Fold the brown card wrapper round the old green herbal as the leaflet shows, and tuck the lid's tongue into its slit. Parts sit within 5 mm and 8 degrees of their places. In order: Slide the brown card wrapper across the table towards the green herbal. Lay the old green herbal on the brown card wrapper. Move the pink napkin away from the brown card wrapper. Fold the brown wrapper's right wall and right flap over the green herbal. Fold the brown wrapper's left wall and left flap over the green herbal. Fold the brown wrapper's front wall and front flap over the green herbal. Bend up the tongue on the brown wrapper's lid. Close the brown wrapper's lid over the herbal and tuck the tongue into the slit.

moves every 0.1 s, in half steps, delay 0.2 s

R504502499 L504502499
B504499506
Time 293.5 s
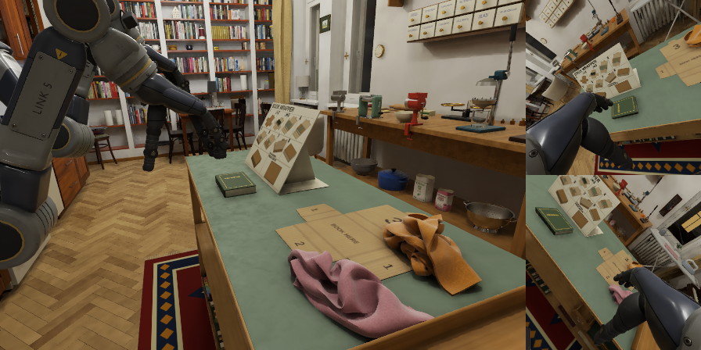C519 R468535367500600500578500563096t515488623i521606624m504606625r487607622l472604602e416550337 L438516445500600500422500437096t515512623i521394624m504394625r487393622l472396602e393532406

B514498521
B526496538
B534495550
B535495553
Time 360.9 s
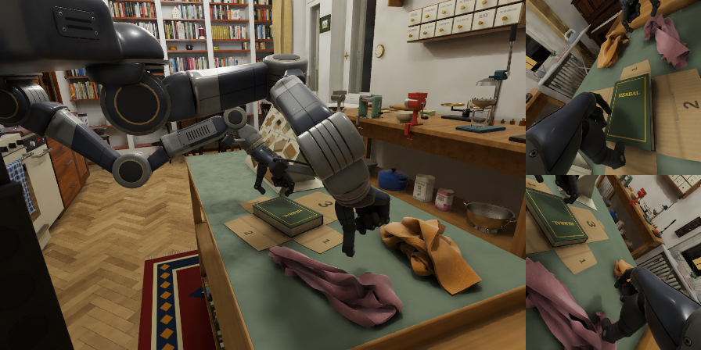C519 R543576365512599499551495586042t514508618i515587619m506544574r490540566l479539560e515506411 L507583441504600499407504536037t515490613i515418615m507456574r490460566l479461559e415560432

R520506575511468506500t500502496i500498496m500499500 L479500552498484494500
R513514570510470505500t500503500i500496500m500500499 L478506551497486497500
R505524564507476505500t501506500i501493499m500500497r500500497l500501498e491488511 L477512549499488498500
R492540555504486505500t500501500i500499500m499500500r499500500l500501500e489480512 L477516549500490497500
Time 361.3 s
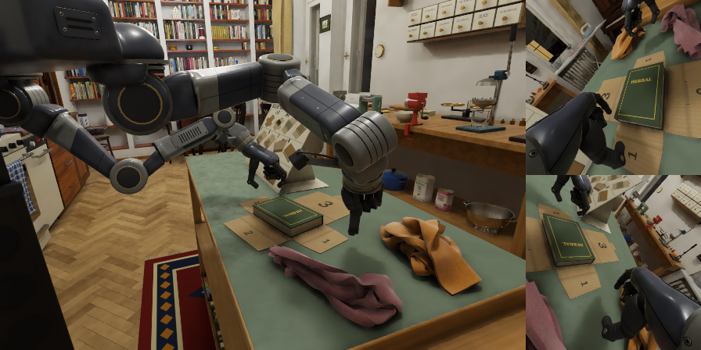C519 R547577383505600508528490596036t515512615i515582618m506544574r490540566l479539560e512506417 L502582452509600498403510524038t515490613i515418615m507456574r490460566l479461559e410565434

R486546541t500497498i500503497m500500501r500500501e487494516 L476516542500492497500
R489532520l500500501e491504513 L487510525
L499506508
Rt500499500
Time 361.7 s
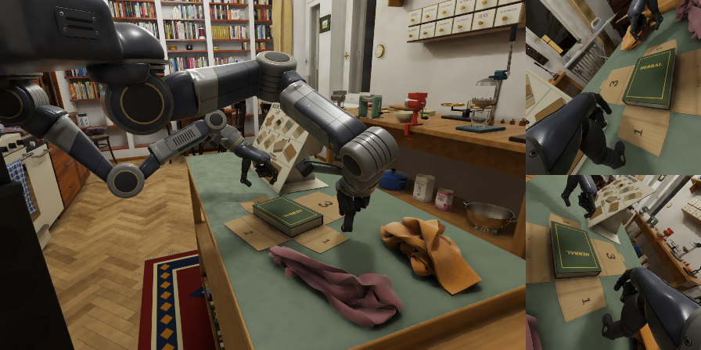C519 R545584395501599512516488598033t515514614i515580616m506543573r490540565l478540559e510505420 L496584462512599498402512516038t515490613i515418615m507456574r490460566l479461559e406569436

hold
hold
hold
hold
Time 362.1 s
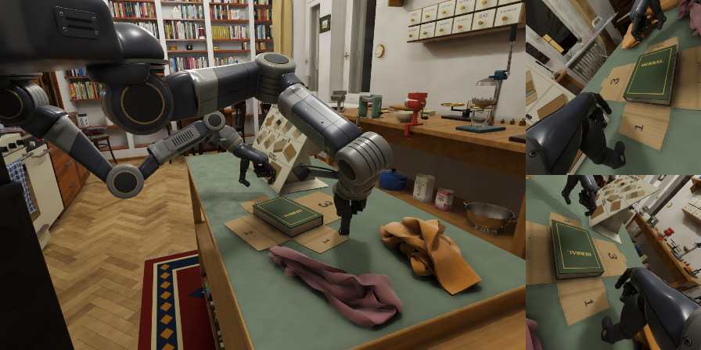C519 R544585396501599512516488598038t515511614i515583614m506544574r490540566l478539559e510506420 L496585463512599498402512516038t515490613i515418615m507456574r490460566l479461559e406569437

R502528506 L506528495
R502550509 L509550492
R502548509 L509548492
R501534504 L509534495
R498524504 L506526498
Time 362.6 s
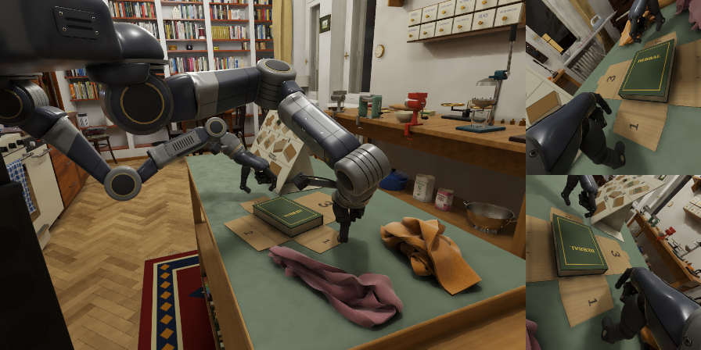C519 R544591397501599512516488598038t515511614i515583614m506544574r490540566l478539559e510509420 L497591462512599498402512516038t515490613i515418615m507456574r490460566l479461559e405570436

R500520506e500496500 L506522498
R499514508e495492507 L506514495
R496510511 L508510491
R496510514 L512508490
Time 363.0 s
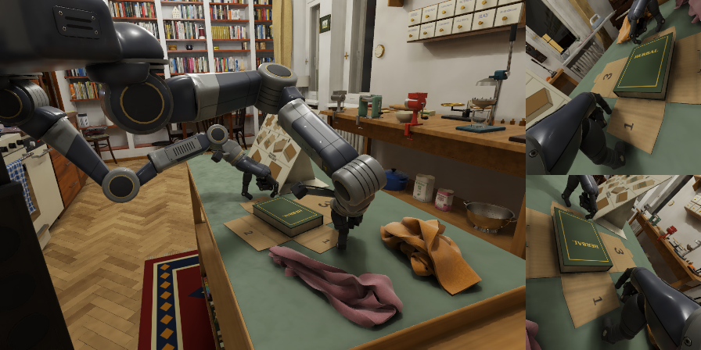C519 R543595397502599512516488598038t515511613i515583614m506544574r490540566l478539559e510512420 L497595461512599498402512516038t515490613i515418615m507456574r490460566l479461559e403571435

R496510514 L512508490
hold
R501508507503500500500 L507506496t503498500
R501498507t505501500 L507496496
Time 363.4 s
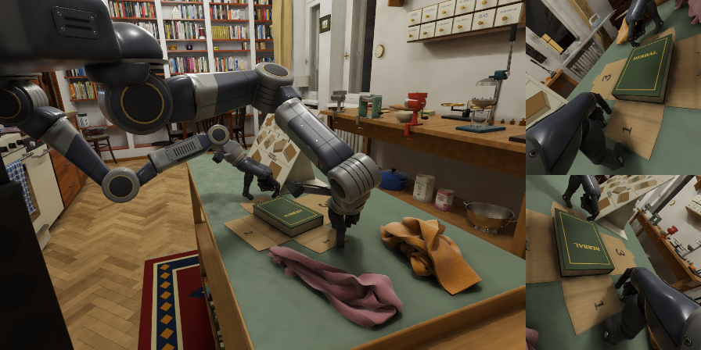C519 R542595399502599511516489598039t512510613i515583614m506544574r490540566l478539559e509511422 L498595459512599498402512516039t512491613i515418615m507456574r490460566l479461559e404571435

R499486508t505502500 L506484495t504497500
R497478508 L508476493t505497499
R494478511 L509476489t505496499
R492480515t506504499 L512480487t506496498
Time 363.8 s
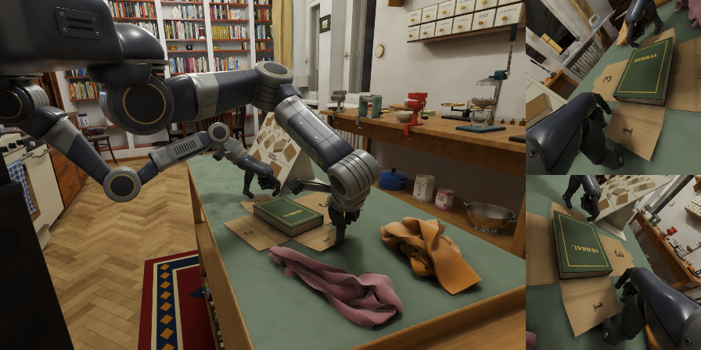C519 R542592400502599511516488598040t513509614i515583614m506544574r490540566l478539559e508510423 L499593459511599498402511516039t512491614i515418615m507456574r490460566l479461559e404571435

R492484518t507504499e485474516 L514484485t506495498
R490490519t508505498e486476512 L516488481t507495498
R492494518 L514492483
R495502515t509505498 L512500487t507495499
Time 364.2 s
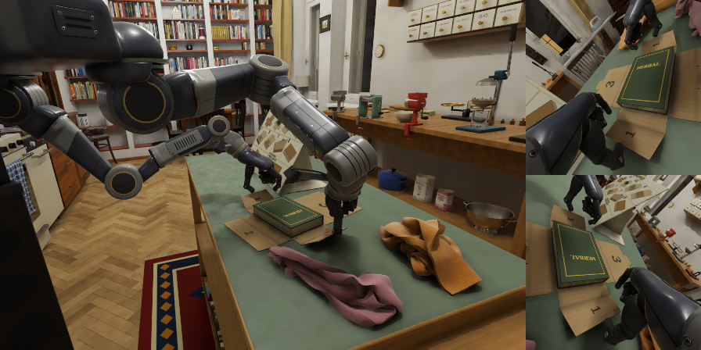C519 R541587401503599511516488598039t512509614i515583614m506544574r490540566l478539559e506507425 L500587458512599498402512516038t513490613i515418615m507456574r490460566l479461559e406569435

hold
hold
Rt507502500 L507514496t505498500
hold
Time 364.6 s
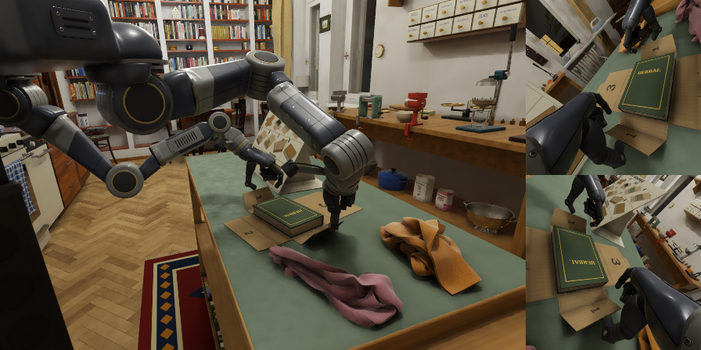C519 R540585402503599511516489598036t515512612i515583614m506544574r490540566l478539559e504505426 L501585456512599498402512516036t516488612i515418615m507456574r490460566l479461559e408568435

hold
R508512493510502499500t506501501 L495516510498500491500t503499501
R516516478517502498500 L484520524497500484500t503499502
R517526474520502499500t505501502 L483530526496498483500
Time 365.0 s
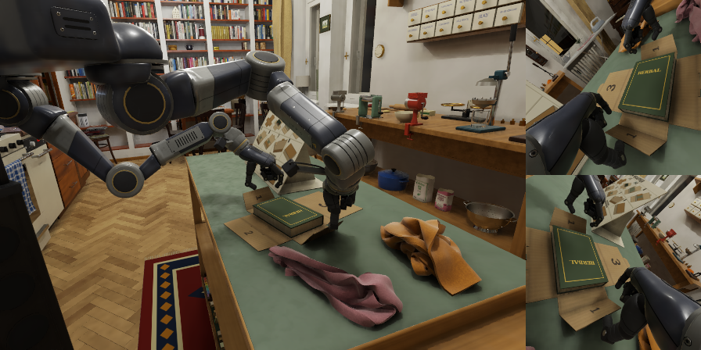C519 R540585402503599512516488598036t516512611i515583614m506544574r490540566l478539559e504505426 L501585456512599498402512517036t517488612i515418615m507456574r490460566l479461559e408567435

R514532477521502497500t503500502 L486532520494498481500
R507532486519500497500 L491532511496500483500t497501500
R498528501514500498500t497499501 L502526499498500486500t496502500
R492518515t495499500e500500500 L512516487t496502500
